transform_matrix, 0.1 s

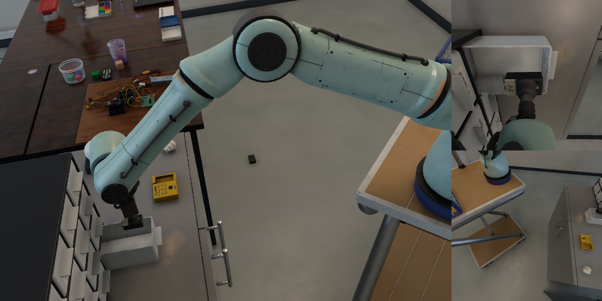R 639 -642 112, 0 -1 -100, -85 53 -1, 0. Camera 981 -50 858, -57 -49 -66, -58 81 -9
matrix: -0.525 -0.851 0.001 0.639 -0.851 0.525 -0.009 -0.642 0.007 -0.006 -1.000 0.112; gripper: 0.000

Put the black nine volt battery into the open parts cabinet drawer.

matrix: -0.525 -0.851 0.001 0.639 -0.851 0.525 -0.010 -0.642 0.008 -0.006 -1.000 0.110
